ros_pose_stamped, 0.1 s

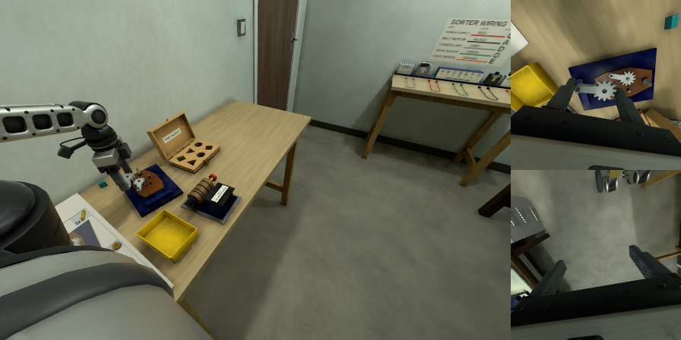R 301 -295 467, 0 0 -100, 0 100 0, 110. L 243 625 118, 0 -1 -100, 60 80 -1, 68. Base. Head 34 42. Camera 109 47 541, 62 42 -66, 57 -82 0
right_pose: {position: {x: 0.3013, y: -0.2952, z: 0.4666}, orientation: {x: 0.000, y: 1.000, z: 0.000, w: 0.000}}
right_gripper: {position: 0.1100}
left_pose: {position: {x: 0.2435, y: 0.6247, z: 0.1180}, orientation: {x: -0.315, y: -0.949, z: 0.005, w: 0.000}}
left_gripper: {position: 0.0679}
base: {forward: 0.0000, left: 0.0000, turn_left: 0.000}
head: {pan: 0.601, tilt: 0.726}

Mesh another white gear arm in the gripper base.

right_pose: {position: {x: 0.3016, y: -0.2952, z: 0.4664}, orientation: {x: 0.000, y: 1.000, z: 0.000, w: 0.000}}
left_pose: {position: {x: 0.2921, y: 0.6508, z: 0.1120}, orientation: {x: -0.129, y: -0.992, z: 0.001, w: -0.003}}
left_gripper: {position: 0.0580}
base: {forward: 0.0001, left: 0.0000, turn_left: 0.000}
head: {pan: 0.601, tilt: 0.724}
